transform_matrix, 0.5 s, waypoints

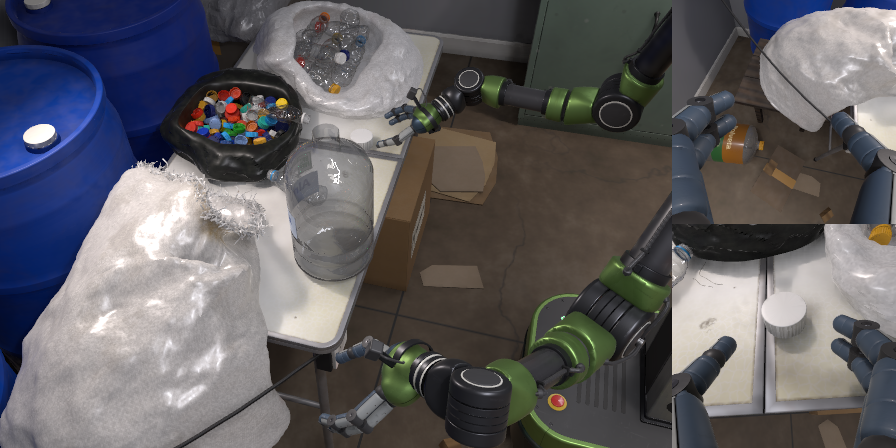R 701 -230 61, 85 0 -53, 0 -100 0, 88, tips 0 -53 145, 12 51 147, -12 51 147. L 563 627 293, 81 12 -57, 14 -99 0, 88, tips 0 53 145, 12 -52 147, -12 -52 147. Camera 395 1069 1153, 23 -64 -73, -96 -29 -4
right matrix: 0.529 -0.002 0.849 0.701 -0.005 -1.000 0.001 -0.230 0.849 -0.005 -0.529 0.061; gripper: 0.088; thumb: 0.000 -0.053 0.145; index: 0.012 0.051 0.147; middle: -0.012 0.051 0.147
left matrix: 0.568 0.140 0.811 0.563 0.080 -0.990 0.116 0.627 0.819 -0.001 -0.574 0.293; gripper: 0.088; thumb: 0.000 0.053 0.145; index: 0.012 -0.052 0.147; middle: -0.012 -0.052 0.147

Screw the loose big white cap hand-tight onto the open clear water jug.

right matrix: 0.529 -0.002 0.848 0.763 -0.004 -1.000 0.001 -0.231 0.848 -0.004 -0.529 0.023; index: 0.012 0.052 0.147; middle: -0.012 0.052 0.147
left matrix: 0.569 0.140 0.810 0.564 0.080 -0.990 0.116 0.627 0.818 -0.001 -0.575 0.292
